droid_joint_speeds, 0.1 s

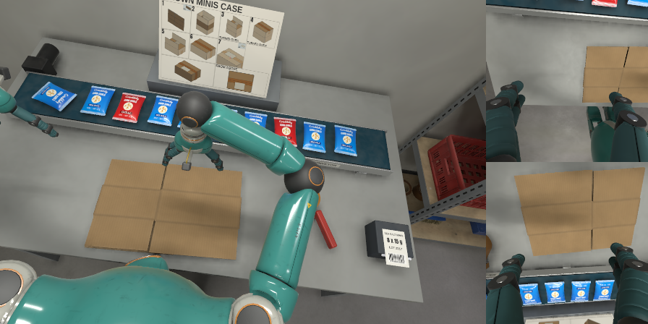R joints 108 43 -48 102 99 -111 -6, 441 -41 1039, -1 5 -100, -1 100 5, 126, tips 0 -75 146, 12 73 147, -12 73 147. L joints 97 95 -44 99 -70 112 -55, 439 384 1093, 0 -4 -100, 0 -100 4, 126, tips 0 75 146, 12 -74 147, -12 -74 147. Torso joints 417. Base. Camera 92 -134 1745, 47 -5 -88, 11 -99 11

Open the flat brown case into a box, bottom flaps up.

[-1.09, 0.76, 0.23, 0.49, 0.06, 1.21, -0.79, 0.14, 0.000, 0.022, 0.000, 0.000, -0.021, 0.000, 0.000, -0.021, 0.000, -1.01, 0.70, -0.09, 0.52, 1.02, -1.57, -0.40, 0.13, 0.000, -0.025, 0.001, 0.000, 0.026, 0.001, 0.000, 0.026, 0.001, 0.019, 0.000, 0.000, 0.00]
